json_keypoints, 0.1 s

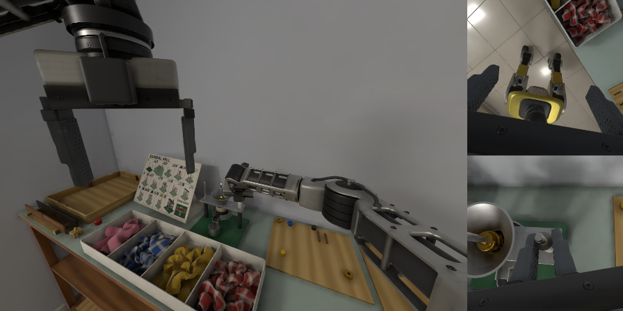R 681 -227 1016, 57 -26 -78, -42 -91 0, 18. L 340 31 1315, 0 0 -100, 0 -100 0, 110. Base. Camera 129 -27 1390, 91 -28 -30, -29 -96 0
{"right": {"points": [613.4, -195.4, 1109.3, 689.2, -209.8, 1015.5, 673.2, -244.1, 1015.5]}, "left": {"points": [339.6, 31.5, 1435.4, 339.6, -33.5, 1315.4, 339.7, 96.5, 1315.4]}, "base": [0.0, 0.0, 0.000]}

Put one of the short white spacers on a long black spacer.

{"right": {"points": [614.2, -195.6, 1107.5, 686.0, -218.1, 1013.5, 677.5, -236.2, 1013.5]}, "left": {"points": [340.5, 31.6, 1435.0, 340.6, -33.4, 1315.0, 340.6, 96.6, 1315.0]}, "base": [-0.2, 0.0, 0.000]}
